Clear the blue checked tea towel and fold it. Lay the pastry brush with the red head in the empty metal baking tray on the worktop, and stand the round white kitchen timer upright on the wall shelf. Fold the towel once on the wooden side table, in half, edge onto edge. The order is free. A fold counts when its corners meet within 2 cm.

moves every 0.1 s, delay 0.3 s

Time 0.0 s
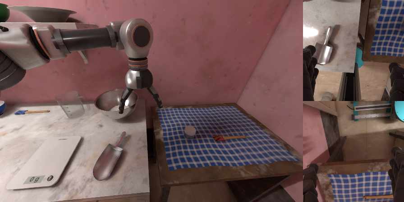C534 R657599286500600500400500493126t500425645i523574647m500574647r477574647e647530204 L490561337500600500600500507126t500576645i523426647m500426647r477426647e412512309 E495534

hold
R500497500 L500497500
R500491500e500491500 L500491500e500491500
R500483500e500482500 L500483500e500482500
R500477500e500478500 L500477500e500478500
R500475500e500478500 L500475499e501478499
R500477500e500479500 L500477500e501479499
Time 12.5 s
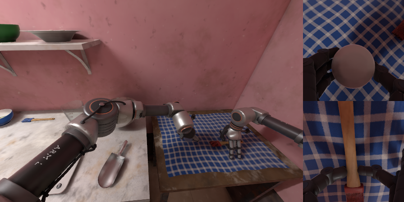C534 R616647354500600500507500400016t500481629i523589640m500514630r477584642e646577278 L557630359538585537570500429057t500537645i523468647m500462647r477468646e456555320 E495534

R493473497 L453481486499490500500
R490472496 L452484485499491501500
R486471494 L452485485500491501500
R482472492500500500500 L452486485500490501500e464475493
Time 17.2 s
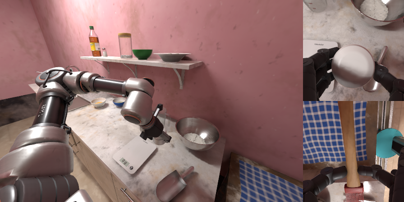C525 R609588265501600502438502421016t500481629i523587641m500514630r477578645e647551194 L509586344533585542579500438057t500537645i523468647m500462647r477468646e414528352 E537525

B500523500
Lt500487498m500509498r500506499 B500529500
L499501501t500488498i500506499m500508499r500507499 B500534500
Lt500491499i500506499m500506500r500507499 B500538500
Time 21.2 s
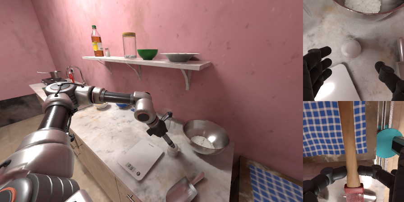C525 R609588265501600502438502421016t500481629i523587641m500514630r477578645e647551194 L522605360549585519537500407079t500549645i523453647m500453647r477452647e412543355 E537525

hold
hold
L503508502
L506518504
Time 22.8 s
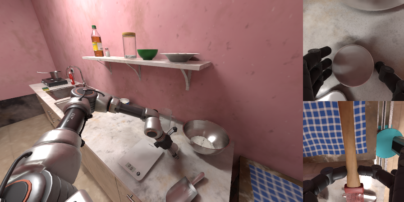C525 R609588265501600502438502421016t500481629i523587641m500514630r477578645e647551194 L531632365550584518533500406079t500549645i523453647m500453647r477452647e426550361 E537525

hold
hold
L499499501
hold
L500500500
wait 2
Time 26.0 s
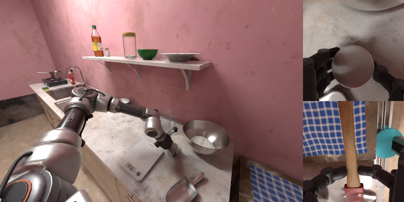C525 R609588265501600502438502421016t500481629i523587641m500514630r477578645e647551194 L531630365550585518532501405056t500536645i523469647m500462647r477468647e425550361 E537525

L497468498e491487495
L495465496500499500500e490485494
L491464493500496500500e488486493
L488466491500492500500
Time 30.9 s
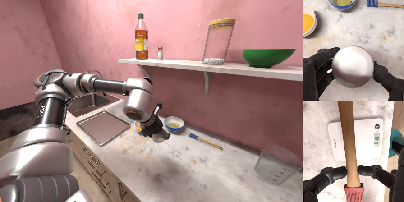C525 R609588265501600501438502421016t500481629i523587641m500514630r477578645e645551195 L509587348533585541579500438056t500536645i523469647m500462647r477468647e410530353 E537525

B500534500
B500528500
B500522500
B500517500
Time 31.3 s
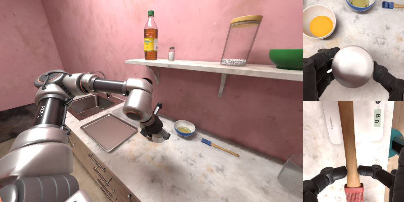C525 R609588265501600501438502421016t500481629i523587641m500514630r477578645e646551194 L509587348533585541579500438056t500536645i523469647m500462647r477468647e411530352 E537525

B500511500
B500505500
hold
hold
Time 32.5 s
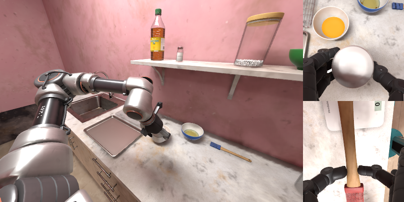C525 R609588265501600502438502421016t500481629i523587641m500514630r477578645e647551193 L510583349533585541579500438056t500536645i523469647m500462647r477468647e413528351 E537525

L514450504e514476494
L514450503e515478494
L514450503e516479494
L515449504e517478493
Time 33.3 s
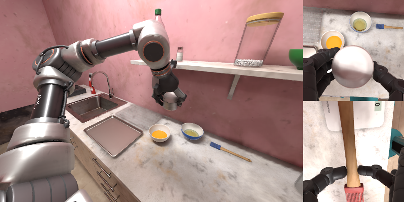C525 R609588265501600502438502421016t500481629i523587641m500514630r477578645e647551194 L522540352532585541579500438056t500536645i523469647m500462647r477468647e426509346 E537525

L514450504e523478488
L516451506501499500500
L518453509
L523460517
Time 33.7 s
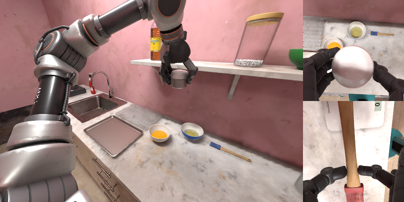C525 R609588265501600502438502421016t500481629i523587641m500514630r477578645e647551194 L529518353532585541579500438056t500536645i523469647m500462647r477468647e435499341 E537525

L528469526
L531482534
L533494540
L533502543
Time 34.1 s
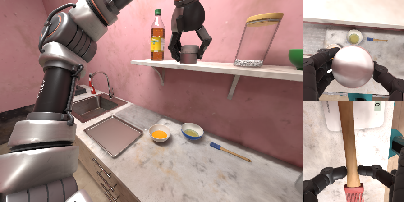C525 R609588265501600502438502421016t500481629i523587641m500514630r477578645e647551194 L538498359532586541579500439056t500536645i523469647m500462647r477468647e451492336 E537525

L531506542
L529507540
L527509536
L520515527
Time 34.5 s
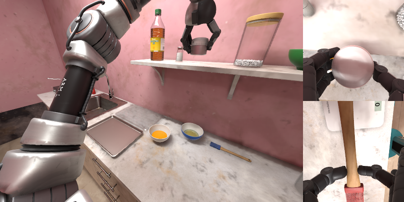C525 R609588265501600502438502421016t500481629i523587641m500514630r477578645e647551194 L552496376531586541579500439056t500536645i523469647m500462647r477468647e470494335 E537525

L513519518
L506517511
L502513505501500499500
L500507501
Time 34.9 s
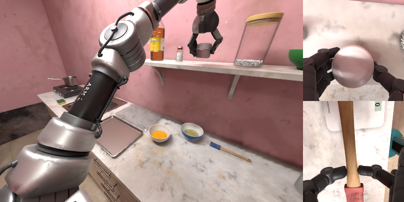C525 R608588265501600502438502421016t500481629i523587641m500514630r477578645e646551194 L562502389532586541579500439056t500536645i523469647m500462647r477468647e483500336 E537525

hold
hold
hold
hold
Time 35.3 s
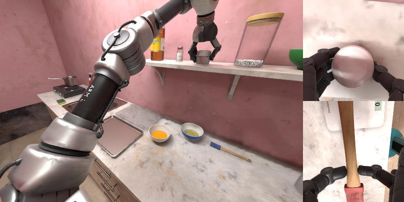C525 R609588265501600502438502421016t500481629i523587641m500514630r477578645e647551193 L564506392532585542579500439056t500536645i523469647m500462647r477468647e481501338 E537525

hold
L500499499
hold
hold
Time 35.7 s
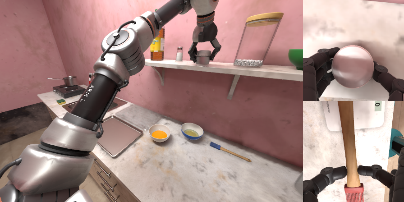C525 R609588265501600502438502421016t500481629i523587641m500514630r477578645e647551194 L564506392532585542579500439056t500536645i523469647m500462647r477468647e481501338 E537525

hold
hold
L500501500
L500503500
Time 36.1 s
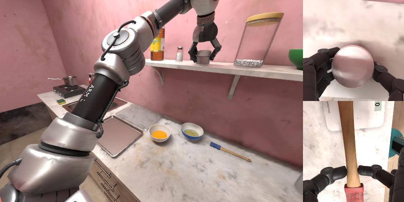C525 R609588265501600502438502421016t500481629i523587641m500514630r477578645e647551194 L564506391532585542579500439056t500536645i523469647m500462647r477468647e481501338 E537525

L500505500
L499505500
L500499500
hold
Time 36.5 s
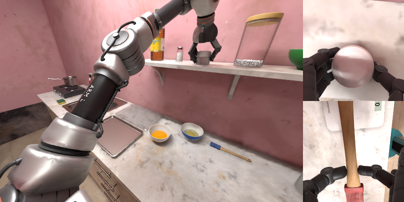C525 R609588265501600502438502421016t500481629i523587641m500514630r477578645e647551194 L564507391532585542579500439056t500536645i523469647m500462647r477467647e481501338 E537525

hold
hold
hold
hold
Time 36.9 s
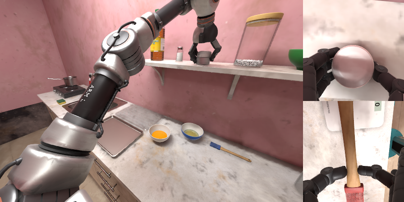C525 R609588265501600502438502421016t500481629i523587641m500514630r477578645e647551194 L564507391532585542579500439056t500536645i523469647m500462647r477468647e481501338 E537525

Lt500485497i500509498m500508498r500509498
Lt500494499i500504499m500503499r500504499
L500500500t500501500i500499500m500499500r500499500
Lt500501500
Lt500501500i500498500m500498500r500498500
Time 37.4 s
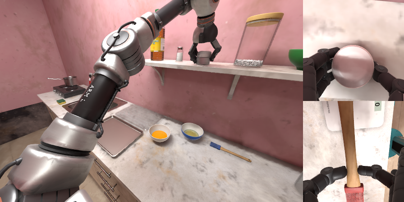C525 R609588265501600502438502421016t500481629i523587641m500514630r477578645e647551194 L564507391532585542579500439056t500536645i523469647m500462647r477468647e481501338 E537525

Lt500502500i500498500m500497500r500497500
Lt500504500i500494500m500495500r500493500
Lt500508500i500489500m500493500r500491500
Lt500506500m500496500
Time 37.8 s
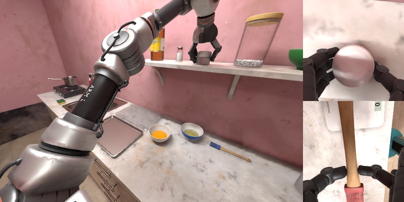C525 R609588265501600502438502421016t500481629i523587641m500514630r477578645e647551194 L564507391532585542579500439061t500539645i523466647m500460646r477465646e481501338 E537525

Li500494500m500499500
Lm500501500
hold
hold
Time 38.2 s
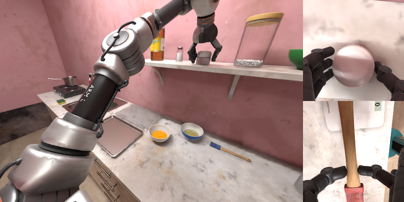C525 R609588265501600502438502421016t500481629i523587641m500514630r477578645e647551194 L564507391532585542579500439072t500545645i523456647m500455646r477457646e481501338 E537525

L498494497t500505500i500496500m500497500r500495500
L495486494
L493478490m500497500
L491474486t500502500
L485475479
L479479472
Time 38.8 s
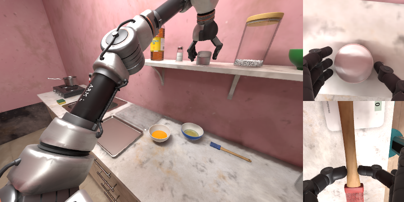C525 R609588265501600502438502421016t500481629i523587641m500514630r477578645e647551194 L563503390532585542579500439078t500549645i523453647m500453647r477453647e481499336 E537525

L474488468
L471497466
L472500465
L473501464
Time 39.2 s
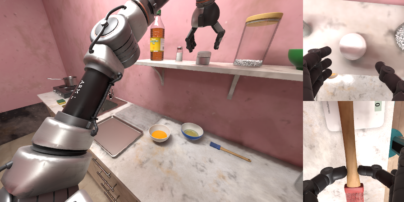C525 R609588265501600502438502421016t500481629i523587641m500514630r477578645e646551194 L555493379532585542579500439079t500550645i523453647m500452647r477452647e471493334 E537525

L473502463
L473501463
L474501466e473496495
L476501469
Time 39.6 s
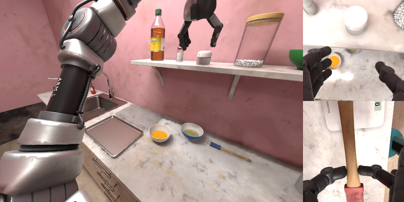C525 R609588265501600502438502421016t500481629i523587641m500514630r477578645e647551194 L543493364533584543579500439079t500550645i523453647m500452647r477452647e454492335 E537525

L480501473
L485501479
L492501489
hold
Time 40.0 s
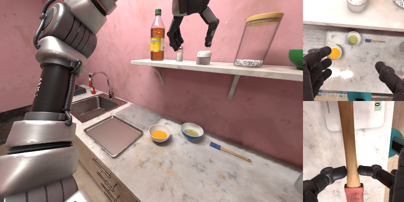C525 R609588265501600502438502421016t500481629i523587641m500514630r477578645e647551194 L532493349533584543579500439079t500550645i523453647m500452647r477452647e444490334 E537525

hold
hold
hold
B500505504
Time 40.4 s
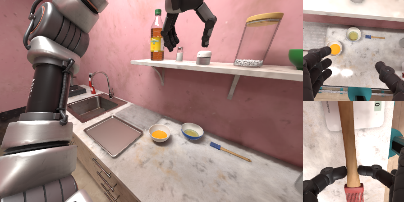C525 R609588265501600502438502421016t500481629i523587641m500514630r477578645e647551194 L528493345532585542579500439079t500550645i523453647m500452647r477452647e442490334 E537525

B500515512
B500526521
B500536528
B501544535
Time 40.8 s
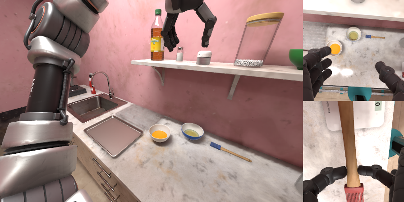C525 R608588265501600502438502421016t500481629i523587641m500514630r477578645e646551194 L528493345532585542579500439079t500550645i523453647m500452647r477452647e441490334 E537525

B503551541
B505557546
B507562549
B510564551
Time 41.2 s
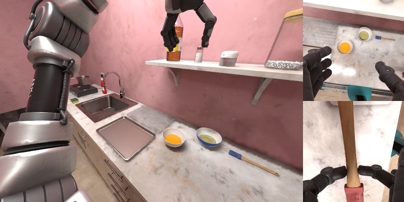C525 R609588265501600502438502421016t500481629i523587641m500514630r477578645e645551199 L528493345532585542579500439079t500550645i523453647m500452647r477452647e438490335 E537525

B513564551
B515562551
B516559549
L502499497 B517553545
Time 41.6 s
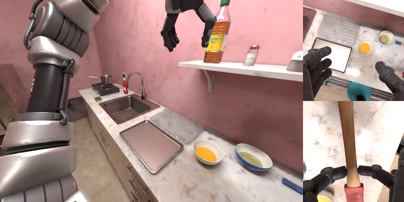C525 R609588265501600502438502421016t500481629i523587641m500514630r477578645e645551200 L528493345532585542579500439079t500550645i523453647m500452647r477452647e437490336 E537525

B517546539
B515539533
B514531527
B511521520
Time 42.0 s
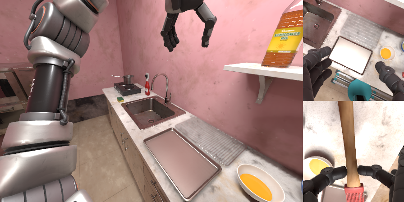C525 R609588265501600501438502421016t500481629i523587641m500514630r477578645e647551193 L528493345533585542579500439079t500550645i523453647m500452647r477452647e442490333 E537525

B505512511
hold
hold
hold
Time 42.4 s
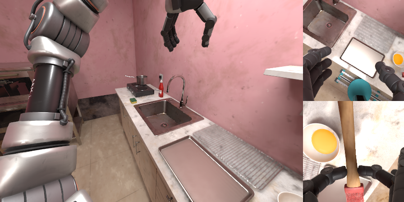C525 R609588265501600501438502421016t500481629i523587641m500514630r477578645e647551193 L528494345533585542579500439079t500550645i523453647m500452647r477452646e443490333 E537525

hold
hold
hold
hold
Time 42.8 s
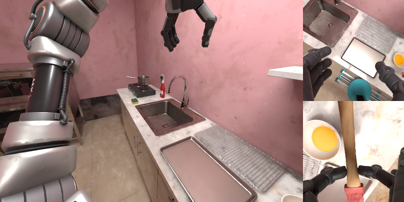C525 R609588265501600502438502421016t500481629i523587641m500514630r477578645e646552194 L528493345532585542579500439079t500550645i523453647m500452647r477452647e442490334 E537525

Rt500504499i500502499m500493497
hold
hold
E495502
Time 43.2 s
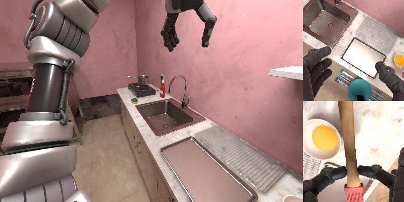C525 R609588265501600502438502421016t500481629i523587641m500514630r477578645e647551194 L528493345532585542579500439079t500550645i523453647m500452647r477452646e442490333 E537525

E476508
E446518
E413529
E385539
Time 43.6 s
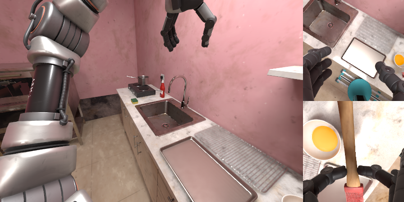C525 R608588265501600502438502421015t500480630i523589640m500513630r477578645e647551194 L528493345532585542579500439079t500550645i523453647m500452647r477452647e441490333 E537525

E366545
L499500500 E360547
E367544
E387538
